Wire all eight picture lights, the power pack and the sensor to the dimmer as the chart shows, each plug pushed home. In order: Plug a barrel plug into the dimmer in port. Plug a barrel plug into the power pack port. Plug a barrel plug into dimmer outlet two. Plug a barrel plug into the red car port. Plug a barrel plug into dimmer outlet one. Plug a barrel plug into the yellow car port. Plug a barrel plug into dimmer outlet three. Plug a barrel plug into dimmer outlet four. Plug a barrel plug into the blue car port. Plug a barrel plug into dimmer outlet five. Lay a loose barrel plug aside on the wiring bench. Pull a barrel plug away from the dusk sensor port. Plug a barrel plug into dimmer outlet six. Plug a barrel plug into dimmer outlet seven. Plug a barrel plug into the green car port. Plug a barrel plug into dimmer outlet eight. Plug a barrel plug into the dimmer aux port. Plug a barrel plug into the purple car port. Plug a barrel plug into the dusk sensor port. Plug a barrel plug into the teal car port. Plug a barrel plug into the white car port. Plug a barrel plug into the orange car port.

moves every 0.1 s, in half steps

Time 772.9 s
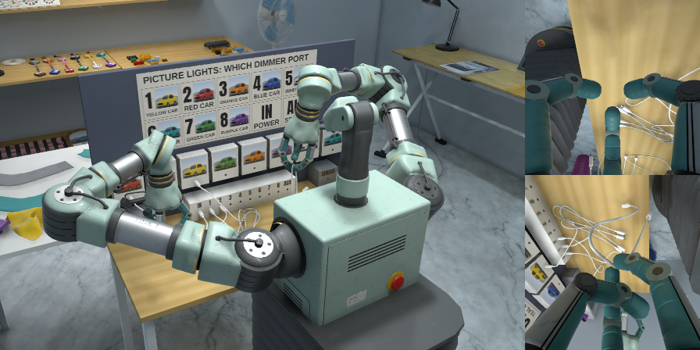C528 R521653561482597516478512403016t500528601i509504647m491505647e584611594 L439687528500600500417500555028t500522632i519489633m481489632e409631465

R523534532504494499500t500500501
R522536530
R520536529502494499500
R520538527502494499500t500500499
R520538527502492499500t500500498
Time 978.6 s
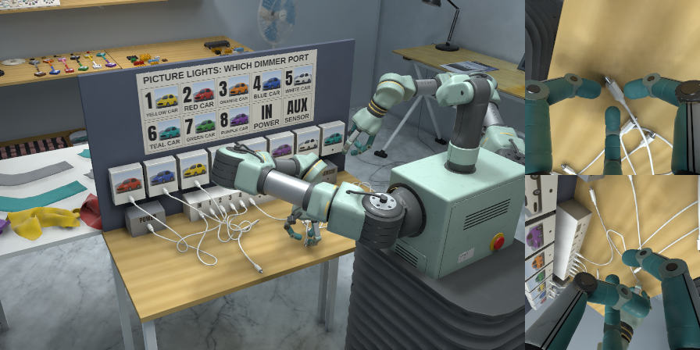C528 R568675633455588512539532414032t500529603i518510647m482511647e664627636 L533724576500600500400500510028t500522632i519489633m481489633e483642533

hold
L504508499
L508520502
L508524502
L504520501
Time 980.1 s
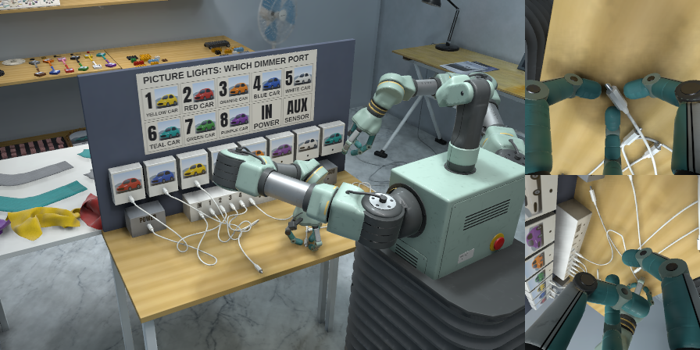C528 R568675633455588512539532414032t500529603i518510647m482511647e664627636 L534729576500600500400500510028t500522632i519489633m481489632e483644535

hold
L500500498
hold
hold
Lt500495500i496502500m504503500
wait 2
Lt500496500i496502500m504502500
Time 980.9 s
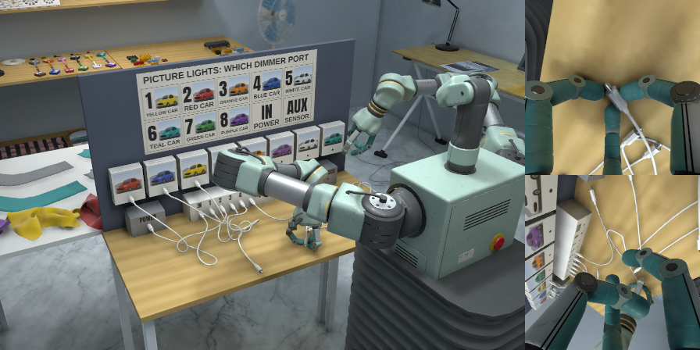C528 R568675633455588512539532414032t500529603i518510647m482511647e664627636 L534729576500600500400500510020t500517632i516491632m485491632e483644535

Lt500502500i496502500m500500501
Li496502500
Lt500500499i499501499m501501499
Lt500496498i497502497m504503497
hold
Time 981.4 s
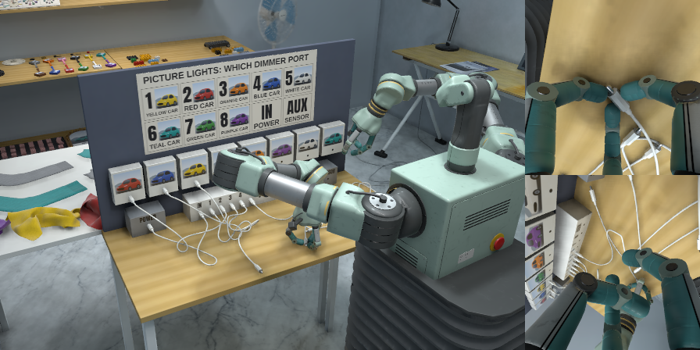C528 R568675633455588512539532414032t500529603i518510647m482511647e664627636 L534729576500600500400500510016t500517632i512492632m486492632e483644535

L500494498m504502498
L502486499i498502499m502501499
L502478499
L502474499i499502500m500501501
L502474499t500498500i500501500
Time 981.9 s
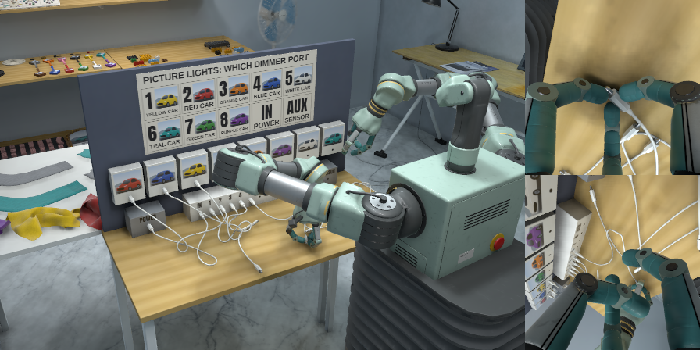C528 R568675633455588512539532414032t500529603i518510647m482511647e664627636 L534726576500600500400500510013t500516632i511493631m489493631e483643534

L500476498
L500480498i499502500
Lt500497499
hold
Lm502502499
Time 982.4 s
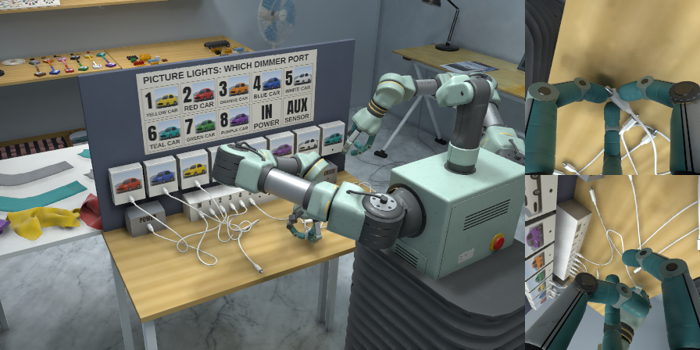C528 R568675633455588512539532414032t500529603i518510647m482511647e664627636 L534723576500600500400500510013t500516632i511493632m488493632e483641534

hold
hold
L493480494500502500500
L484462488500504500500
L472440481500508500500
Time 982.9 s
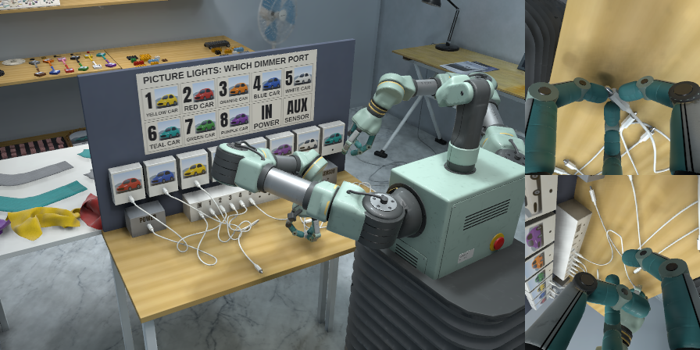C528 R568675633455588512539532414032t500529603i518510647m482511647e664627636 L533720575500600499401500511013t500516633i511493632m489493632e483639532

L461434473500512500500
L445446461500516500500
L433466454500520500500t500497498i499503499m501501500
L424486447500522500500
L420494447498524500500
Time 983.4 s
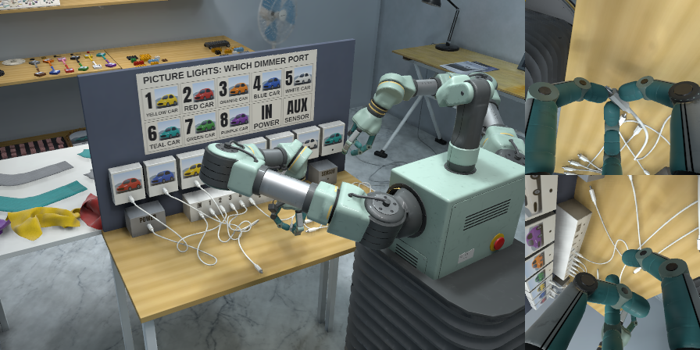C528 R568675633455588512539532414032t500529603i518510647m482511647e664627636 L520710567500600500403500523013t500516632i512493632m489493632e477633515

L420498447498522501500e480498409
L422498447500522502500
L423498449500522502500
L423498449500522500500
L422500447500520500500
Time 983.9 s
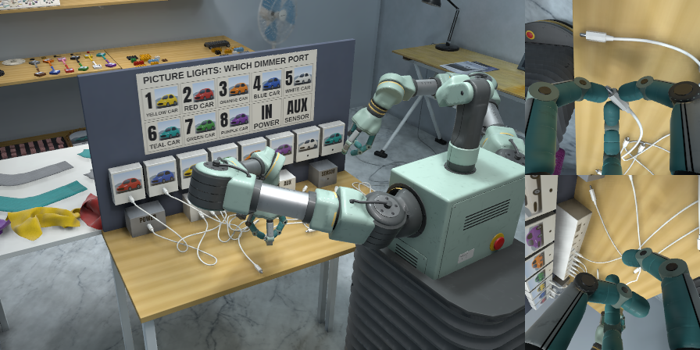C528 R568675633455588512539532414032t500529603i518510647m482511647e664627636 L502711555500600500408500540013t500516632i512493632m489492632e474634493

L424504446500520500500
L429516445500520502500
R502498499 L433526445500520502500e501538433
L436538446500518502500
L440542449500516502500e504546446
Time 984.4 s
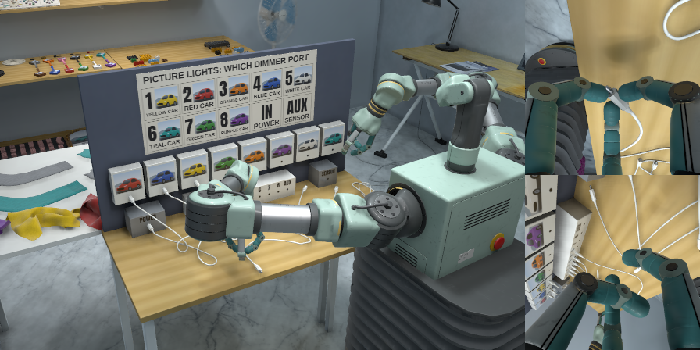C528 R568675633455588512539532414032t500529603i518510647m482511647e664627636 L485715543500600500416500554013t500516632i512493632m489492632e474641475

L449540455500512502500
L461532464500510502500
L478518481
hold
L500498498
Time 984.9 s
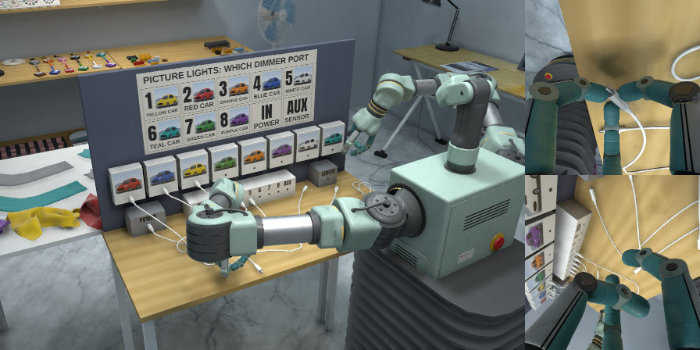C528 R568675633455588512539532414032t500529603i518510647m482511647e664627636 L477722536499600500420500559013t500516632i512493632m489492632e476646468

L502496499
hold
Li498502499m500502499
hold
hold
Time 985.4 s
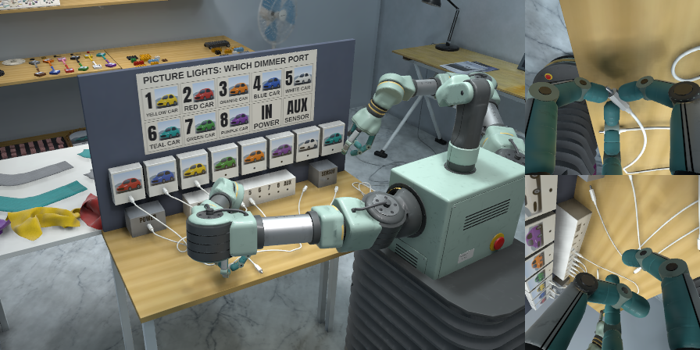C528 R568675633455588513539532414032t500529603i518510647m482511647e664627636 L477722536499600500419500559013t500516632i511493632m489493632e476646468

L504496501
hold
hold
hold
hold
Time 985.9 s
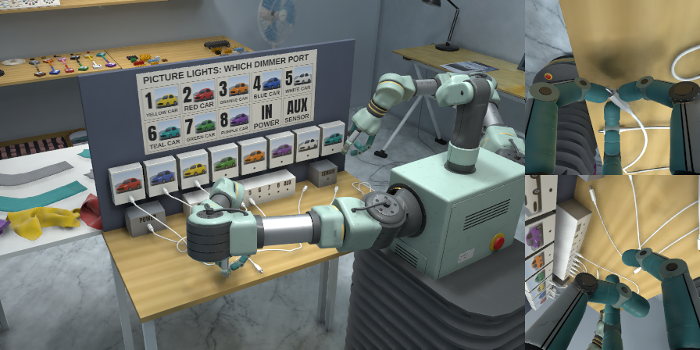C528 R568675633455588512539532414032t500529603i518510647m482511647e664627636 L477722536499600500419500559013t500516632i511493632m488493632e476646468

L504506499500506500500
L504518499500512500500
L504526499500516500500
L504524501500516500500
L502516499
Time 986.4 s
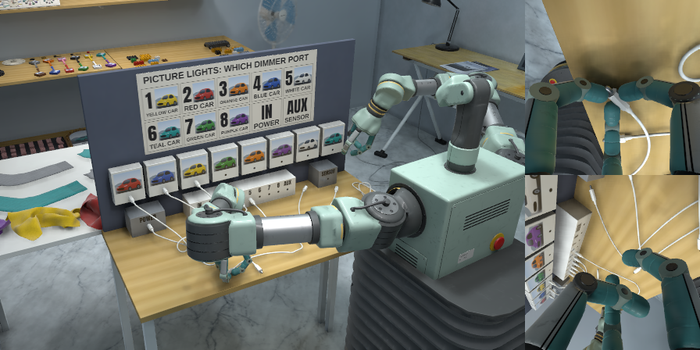C528 R568675633455588512539532414032t500529603i518510647m482511647e664627636 L478727536499600499425500567013t500516632i511493632m488493632e475647469

L502508500e498510508
Re498496500 L502502499
Le499508504
hold
hold
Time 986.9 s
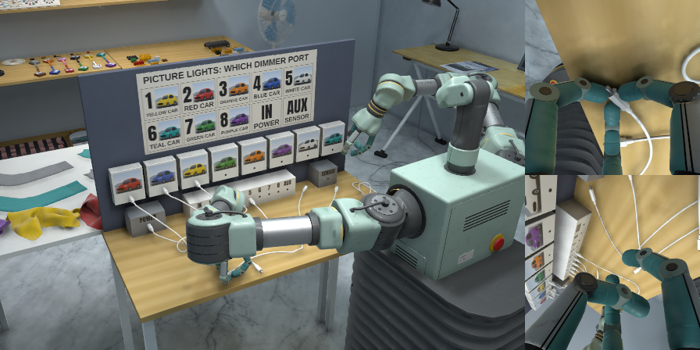C528 R568675633455589512539532414032t500529603i518510647m482511647e664627636 L478728536500600499426500567013t500516632i511493632m488493632e475649469

hold
hold
Li499502499
Lt500499500i500501500m500501500
Lt500501500i501500500m499500500
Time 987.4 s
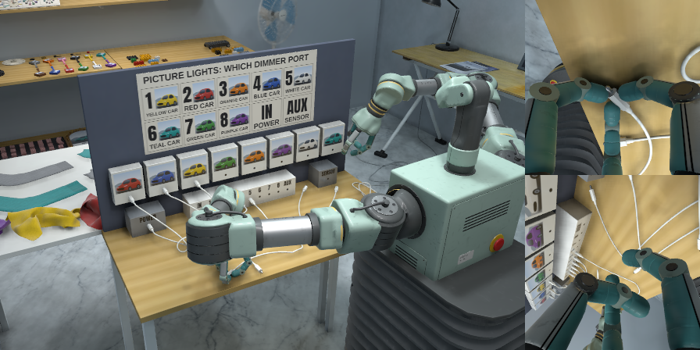C528 R568675633455588513539532414032t500529603i518510647m482511647e664627636 L478728536499600499426500567013t500516633i511493632m488493632e475649469

Lt500502500i502499500m498499500
Lt500504500i503498500m497498500
Lt500504500i504498500m496497500
Lt500504500i506497500m494497500
hold
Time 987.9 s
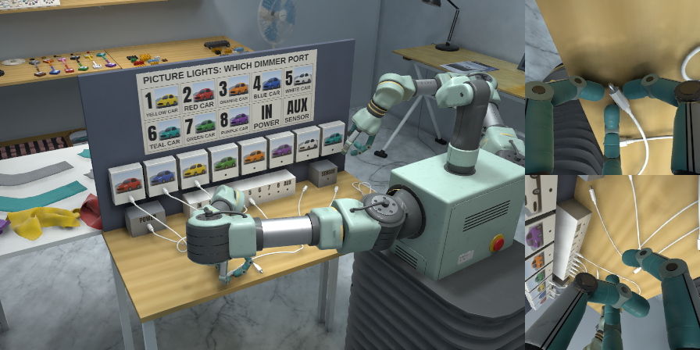C528 R568675633455588512539532414032t500529603i518510647m482511647e664627636 L478728536499600499426500567024t500521633i516490632m483490632e475649469

hold
hold
hold
hold
hold
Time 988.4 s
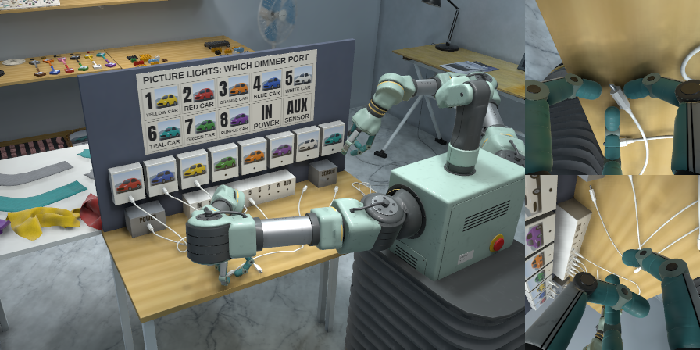C528 R568675633455588512539532414032t500529603i518510647m482511647e664627636 L478728536499600499426500567028t500522633i519489632m481489632e475649469

L502486499
L502476499
L502460499
L504454499
L504462501
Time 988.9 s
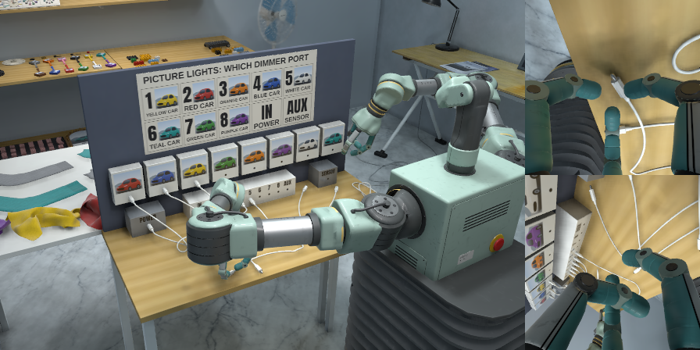C528 R568675633455588512539532414032t500529603i518510647m482511647e664627636 L478721536499600500426500567028t500522633i519489632m481489632e476648468

hold
hold
hold
R503504503501508496500 L504472507500508500500
R504512509500516492500 L508446518500514500500
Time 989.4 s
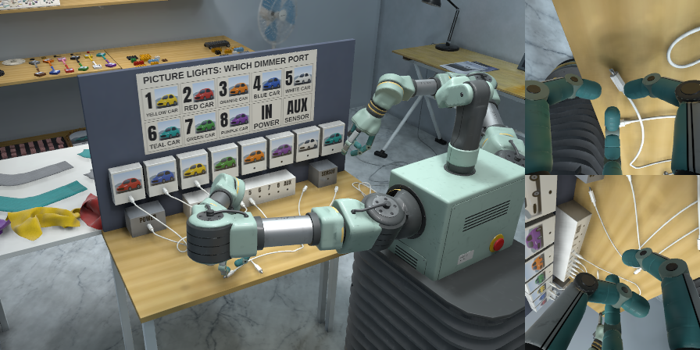C528 R568676633457589514537532413032t500529603i518510647m482511647e664626636 L478718537500600500428500569028t500522633i519489632m481489632e476647468

R502522517499526487500 L513416532500522500500
R503532523497532485500 L518402539500526500500
R500542525495536485500 L524398549500534500500
R500548527496536483500 L529404554500538500500
R498554528494536482500 L536426558498542500500
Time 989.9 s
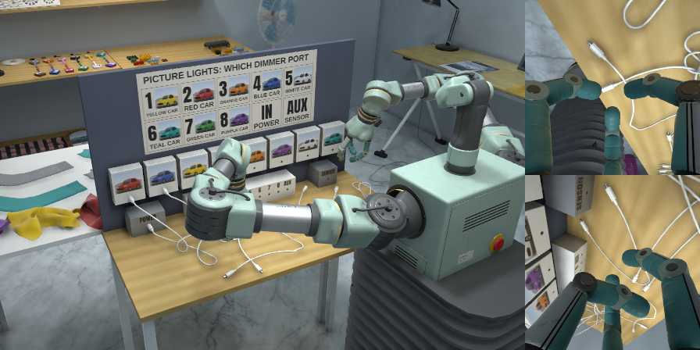C528 R568685639472594520517526405032t500529603i518510647m482511647e655626636 L482698547499600500446500584028t500522633i519489632m481489632e475638476

R497560532492534482500 L540446558498542500500e500450572
R496568534490534483500 L541462561500544500500
R494574536490534483500 L543466561500544500500
R493582537490534483500 L545470562500544500500
R491584539488532483500 L547470562500542500500
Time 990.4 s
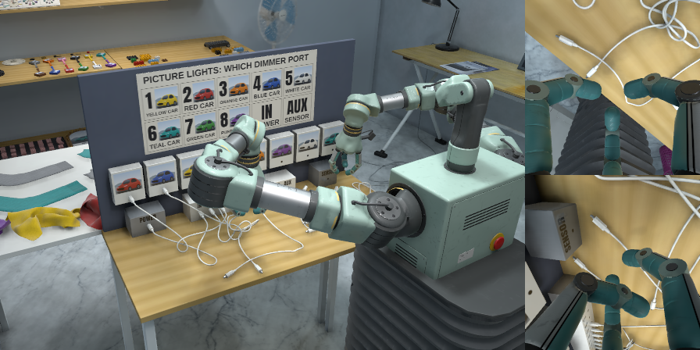C528 R566702647491598517494517402032t500529603i518510647m482511647e643632637 L491689562499600499478501598028t500522633i519489632m481489632e475628492

R489588539487528485500 L550474561500542498500
R490586535489524487500 L553478562500544498500
R491576529490518491500 L554482560500544500500
R493560523493514494500 L556484560502544500500
R497534514495508497500 L556484560502542500500
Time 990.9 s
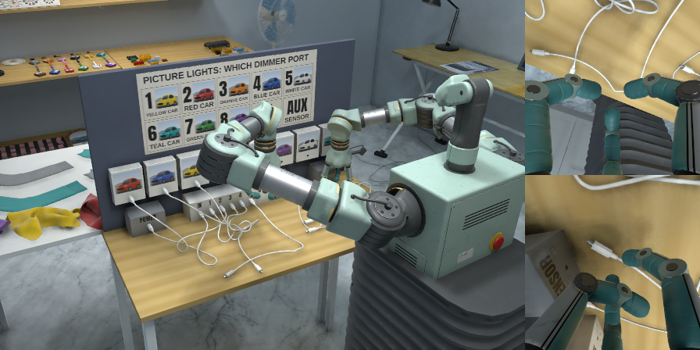C528 R564720654502600509479509403032t500529603i518510647m482511647e632644636 L502685576499600499512501599028t500522633i519489632m481489632e479623508

R501514504 L558486561500542500500
L560488561500542500500
L560492559500542500500
L554494551500538498500
L544496539500530498500
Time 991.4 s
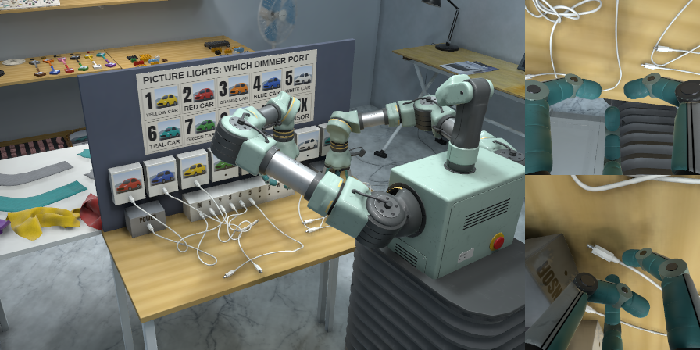C528 R564721655502600508479508403032t500529603i518510647m482511647e630646636 L515684589500600499543501591028t500522633i519489632m481489632e485620525

L528496523502518499500
L512496509502508500500
hold
hold
hold
hold
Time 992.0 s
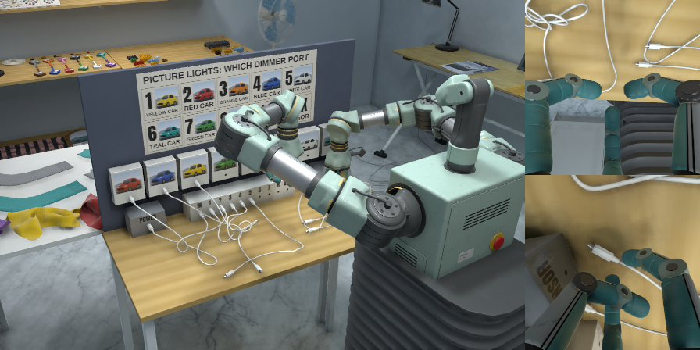C528 R564721655502600508479508403032t500529603i518510647m482511647e630645636 L517684591500600499548501588028t500522633i519489632m481489632e487619528

hold
hold
L500498498
hold
hold
Ri496498500m504498500
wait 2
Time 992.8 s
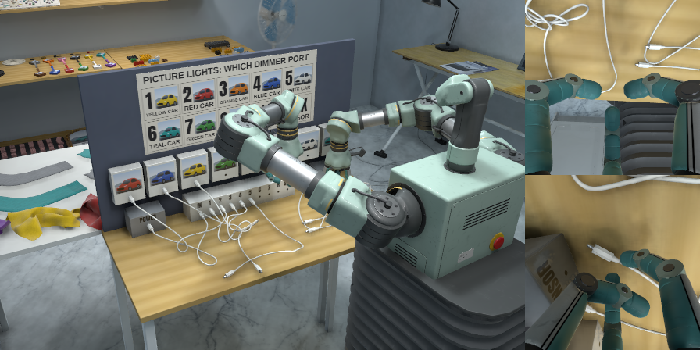C528 R564721655502600508479508403027t500529603i516509647m484509647e630645636 L517684591500600500548501588028t500522633i519489632m481489632e486619528

hold
hold
hold
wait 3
R500508498
R500516498
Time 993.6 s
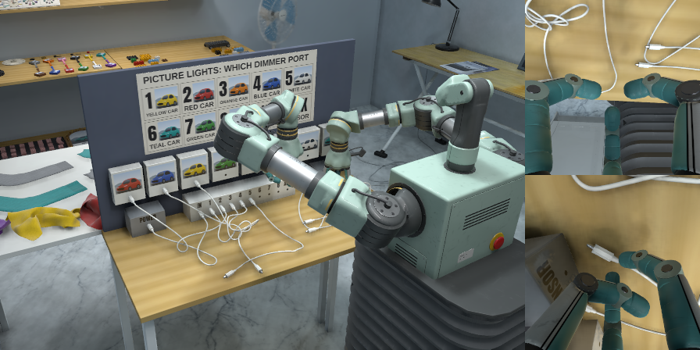C528 R564721655502600508479508403026t500529603i515508647m485508647e630646636 L517684591500600500548501588028t500522633i519489632m481489632e486619528

R502520499
R502514499
R502506499
hold
hold
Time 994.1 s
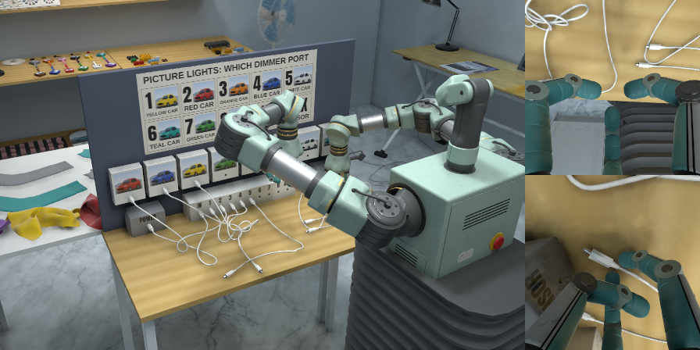C528 R564724655502600508479508403026t500529603i515508647m485508647e630648636 L517684591500600500548501588028t500522633i519489632m481489632e486619528

R502498499i492496500m508496500
hold
Rm507496500
hold
Ri495497498m505497499
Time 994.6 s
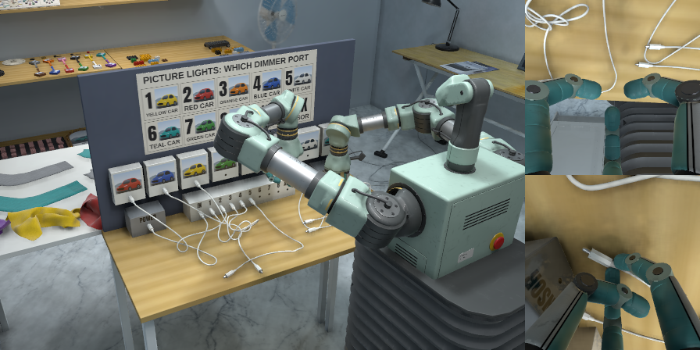C528 R564724654502600508479508403017t500529603i509505648m491505648e630648636 L517684591500600500548501588028t500522633i519489632m481489632e486619528

Ri493496497m507496498
Ri492496496m508496496
Rt500499498i490497495m509496495
Ri489499495m510498494
Ri488500494m510500493
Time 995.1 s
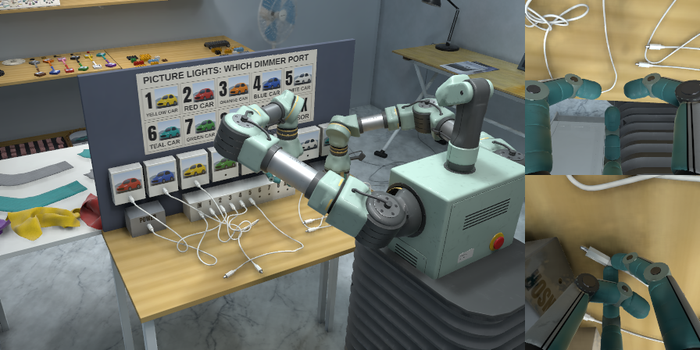C528 R564724655502600508479508403014t500528601i508502647m492502647e630648636 L517684591500600500548501588028t500522633i519489632m481489632e486619528

hold
hold
hold
hold
R500496492500496500500
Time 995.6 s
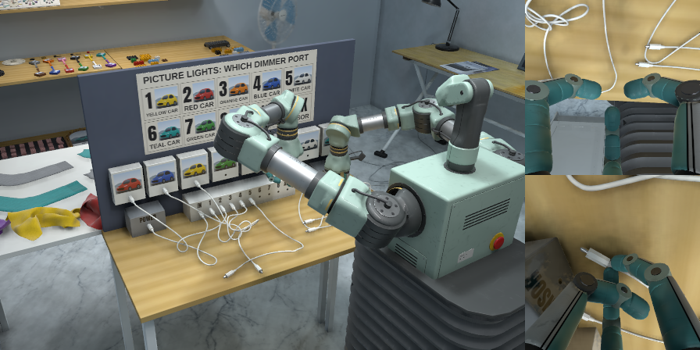C528 R564724655502600508479508403014t500528601i507503646m491503646e630648636 L517684591500600500548501588028t500522633i519489632m481489632e486619528

R497496485500492500500
R495496478502486500500
R494496474502484500500
R494496472500482500500
R495498470500482500500
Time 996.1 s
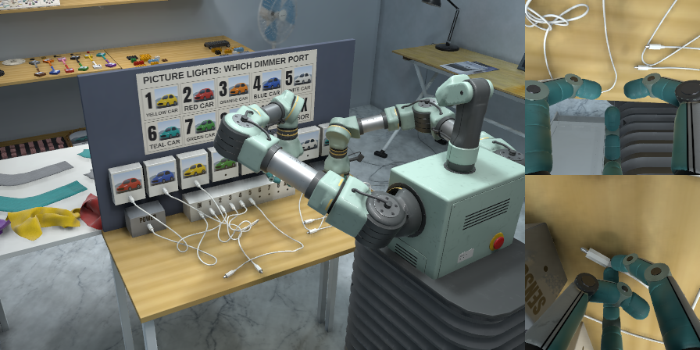C528 R563724650501600509488509401014t500528601i507503646m491503646e630647636 L517684591500600500548501588028t500522633i519489632m481489632e486619528

R494498472500482500500
R492498472500482500500
R492496472500482500500
R493498470500482500500
R492498472500482500500
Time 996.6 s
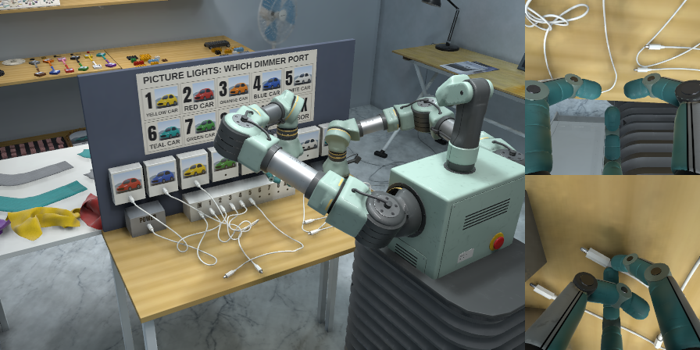C528 R561724644500600509503509400014t500528601i507503646m491503646e629647636 L517684591500600500548501588028t500522633i519489632m481489632e486619528

R492498472500482500500
R492496472500482500500
R492496472500484500500
R494496474500486500500
R496498481500488500500
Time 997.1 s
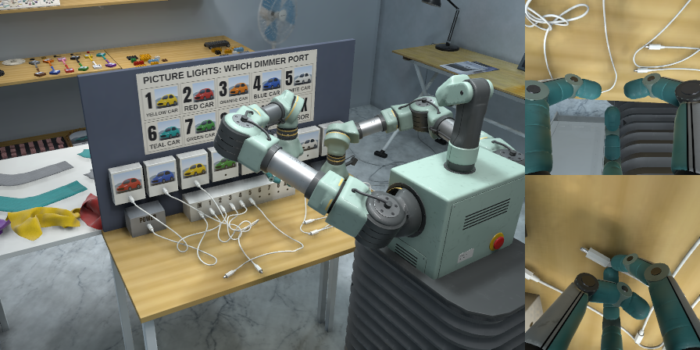C528 R558724638499600509516509402014t500528601i507503646m491503646e627646635 L517684591500600500548501588028t500522633i519489632m481489632e486619528

R499498487 L502498499
R501498494
hold
hold
hold
Rt500501502i509505500m491505500
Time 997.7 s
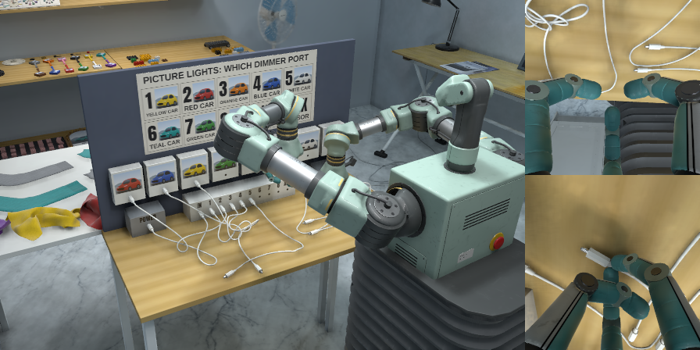C528 R558724637499600509519509402014t500528601i507503646m491503646e626646635 L517684591500600500548501588028t500522633i519489632m481489632e486619528

Rt500501500m491505499
Rt500500499i509505499m491505499
Rt500500499i510506500m490506500
Ri506504500m496504501
Rt500500501i503502501m499502502
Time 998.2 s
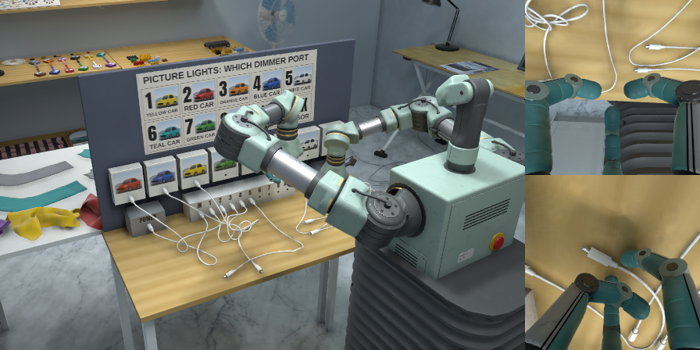C528 R558724637499600509519509402032t500528601i519510646m480510645e626646635 L517684591500600500548501588028t500522633i519489632m481489632e486619528

Rt500500501i500500501
Rt500500502i499500501
Rt500500501
Rm501500500
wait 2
R502474499
R504450499500498502500
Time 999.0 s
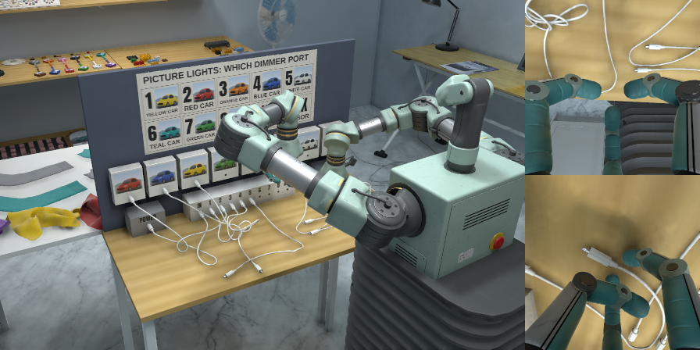C528 R558724637499600509519509402032t500528602i519511647m482510646e627645635 L517684591500600500548501588028t500522633i519489632m481489632e486619528

R512420501501496504500
R524406503502494509500
R543402508505490515500
R561408512505484522500
R572416517506480526500
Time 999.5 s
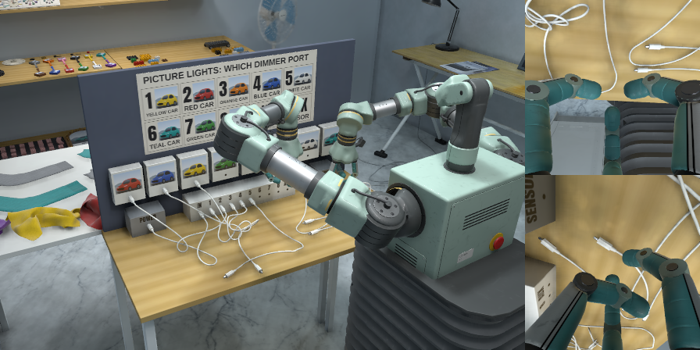C528 R564704638490599511524513404031t500528602i519511647m482510646e640634637 L517684591500600500548501588028t500522633i519489632m481489632e486619528

R578422518505480530500
R577424520505480532500
R577426522505480532500
R575430523507482532500
R574434525504482534500
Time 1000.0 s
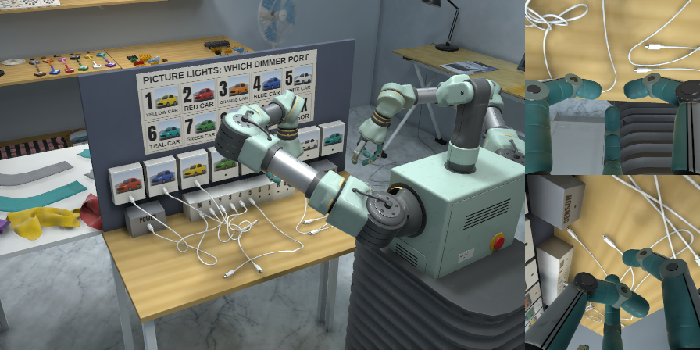C528 R580687643464593512534525409031t500528602i519511647m482510646e672633637 L517684591500600500548501588028t500522633i519489632m481489632e486619528

R574440525504484536500
R572446527502484535500e617528463
R563460523501488531500
R549470520500490525500
R528482511501494515500
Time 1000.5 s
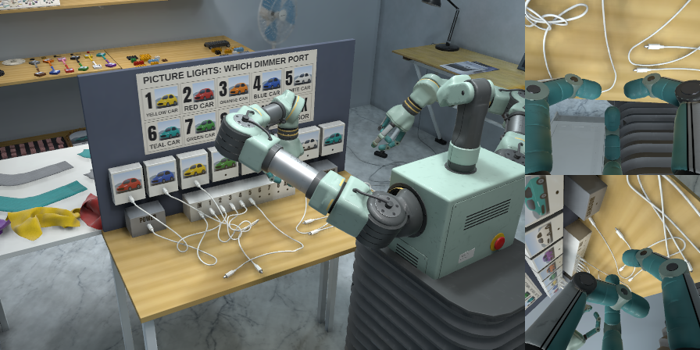C528 R595676649441580508536535414031t500528602i519511647m482510646e697639629 L517684591500600499548501588028t500522633i519489632m481489632e486620528

hold
hold
hold
hold
hold
R501496496
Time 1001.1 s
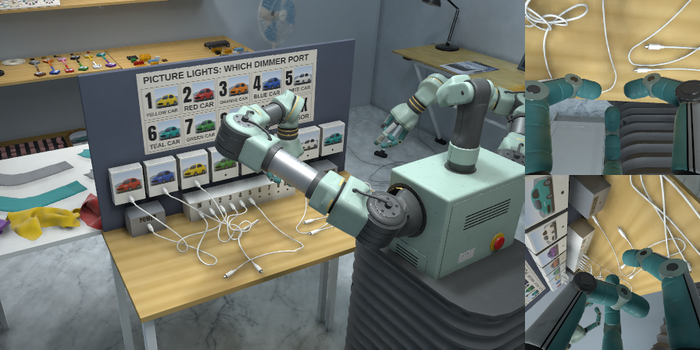C528 R596676650439579508536537414031t500528602i519511647m482510646e700640628 L517684592500600499548501588028t500522633i519489632m481489632e486619528

R499496494
hold
hold
hold
L511500513500508500500
L526504531500518500500
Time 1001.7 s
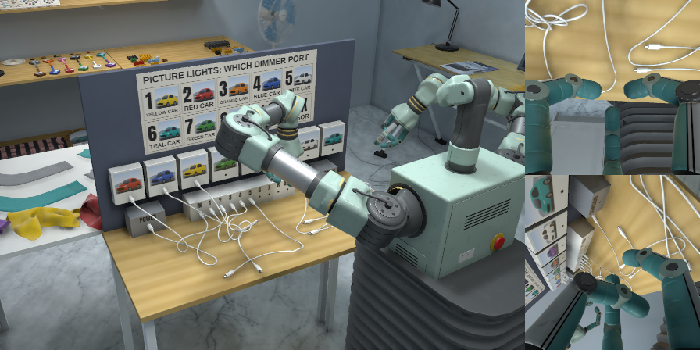C528 R596675650439579508536537414031t500528602i519511647m482510646e700640628 L517684592500600499548501588028t500522633i519489632m481489632e487619529

L542510551500528500500
R500498498 L550514561500534500500
L556518566500538500500
L558524569500540500500
L559530571500540500500
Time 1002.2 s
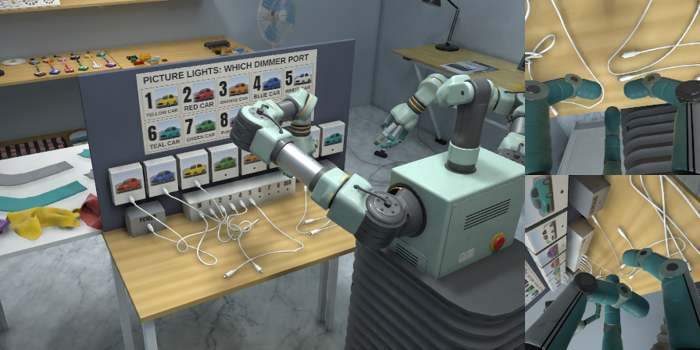C528 R596676650439579508536536414031t500528602i519511647m482510646e700640628 L528688606499600499569501572028t500522633i519489632m481489632e496621544

L558536571502540499500
L558544571502538499500
L558550569502538499500
L556556568500536500500
L556560566500536500500
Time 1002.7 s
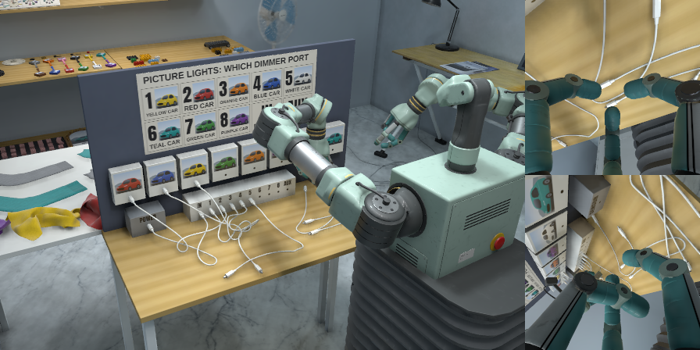C528 R596675650439579508536537414031t500528602i519511647m482510646e700640628 L540697621500600499586501550028t500522633i519489632m481489632e509628561

L553566566502534500500
L552572561502530500500
L545578555502526500500
L540580548502524500500
L530574538502518499500
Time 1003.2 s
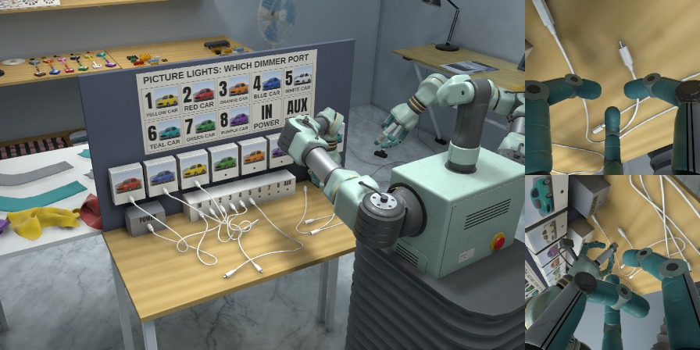C528 R596675650439579508536537414031t500528602i519511647m482510646e700639628 L552715637499600499596501526028t500522633i519489632m481489632e525641574

L523562526502514499500
L511536513
hold
L500500498
hold
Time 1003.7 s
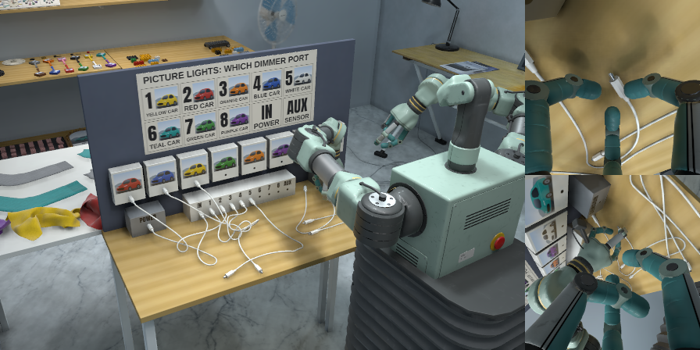C528 R596675650439579508536537414031t500528602i519511647m482510646e700639628 L555724641500600499598500520028t500522633i519489632m481489632e531648577

hold
hold
hold
L497496495
hold
hold
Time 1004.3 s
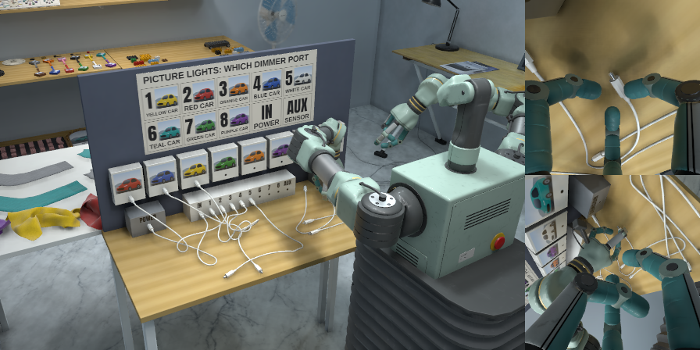C528 R596675650439579508536537414031t500528602i519511647m482510646e700639628 L555724641500600499598500520028t500522633i519489632m481489632e530648577

hold
L505510497
L509520498
L507524497
L502518499
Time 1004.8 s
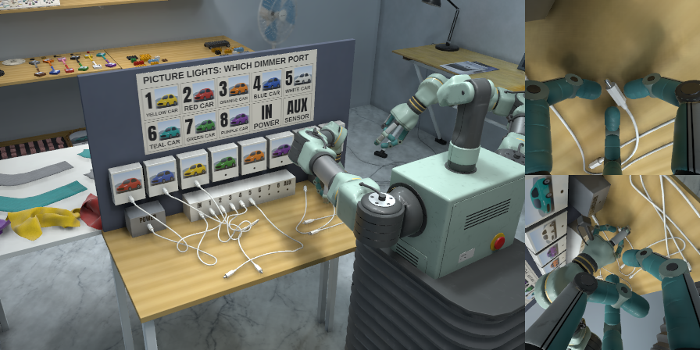C528 R596675650439579508536537414031t500528602i519511647m482510646e700640628 L556727641500600499598500520028t500522633i519489632m481489632e531650577

L499510498
L499506496
hold
hold
hold
hold
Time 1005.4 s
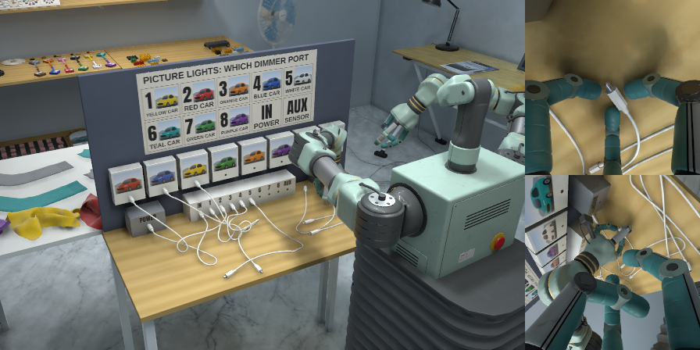C528 R596675650439579508536537414031t500528602i519511647m482510646e700639628 L556729641500600500598500520028t500522632i519489632m481489632e531651578

L500498498
Li501500501
hold
L500500498
hold
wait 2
